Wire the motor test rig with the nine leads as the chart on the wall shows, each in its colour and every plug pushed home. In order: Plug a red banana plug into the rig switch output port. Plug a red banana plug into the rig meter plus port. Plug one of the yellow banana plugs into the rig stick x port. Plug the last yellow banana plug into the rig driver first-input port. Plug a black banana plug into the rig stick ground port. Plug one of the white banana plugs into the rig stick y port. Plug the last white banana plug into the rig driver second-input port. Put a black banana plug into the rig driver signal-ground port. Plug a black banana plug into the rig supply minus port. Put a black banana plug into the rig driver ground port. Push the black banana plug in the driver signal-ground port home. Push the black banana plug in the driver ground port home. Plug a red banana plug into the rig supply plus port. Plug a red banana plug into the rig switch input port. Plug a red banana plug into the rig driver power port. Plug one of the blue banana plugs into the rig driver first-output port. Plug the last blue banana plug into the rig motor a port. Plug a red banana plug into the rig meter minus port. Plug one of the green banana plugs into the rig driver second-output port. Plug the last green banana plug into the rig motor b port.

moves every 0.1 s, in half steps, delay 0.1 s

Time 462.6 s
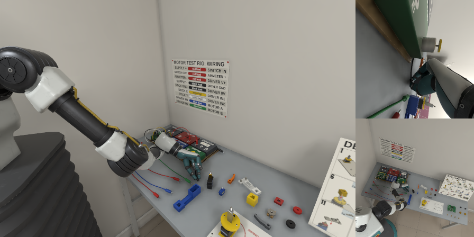C524 R512642403523565428595500530000t514537624i516555626m506544565r490543557l479541552e455578359

R496500498
hold
Rt504507498
R496502498t504506498i501492497
R496504498m500500501r500500501l500500501
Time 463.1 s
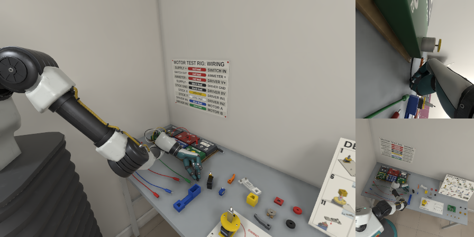C524 R512642403523566428595500530000t514536624i516556627m506544565r490543557l479541552e455578359

R496506498t503505499i501493498m500500502r500499502l500500502
R496508498t502505499i501494498
Rm500500502r500499502l500499502
Rt502505499m500499502
R496506498r500500502
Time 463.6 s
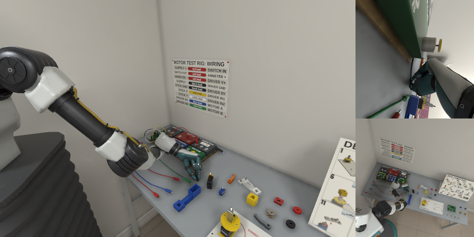C524 R512642403523565428595499530001t515535624i516556626m506544567r490542559l478540554e455578359

R496504498m500500502l501500501
R496502498i501495499
Rm500500501
Rt502504499
hold
hold
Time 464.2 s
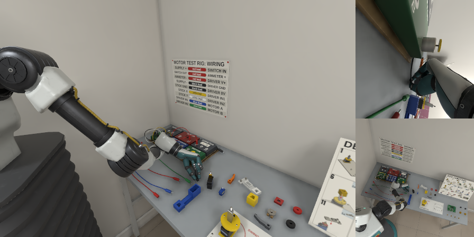C524 R512642403523565428595500530000t515535624i516556627m506544569r490542561l479540555e455578359

R497500500t503508498i502490497
R497496500t503510497i502489496m500500497r500500498l500501498
R497492500r500500497
R497488500m500500497l500500498
R497474502499500496500m500500497r499501497l500501498
R497458502496498491500
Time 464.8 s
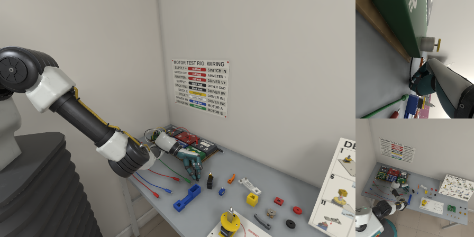C524 R512641403523566428595500530000t516535624i516555626m506544566r490542559l479541553e456577358

R494434502493492483500
R490418497492484476500t501510497m500501498r500501498l500500499
R482412493494478472500
R479416488495476469500
R471418484495474469500
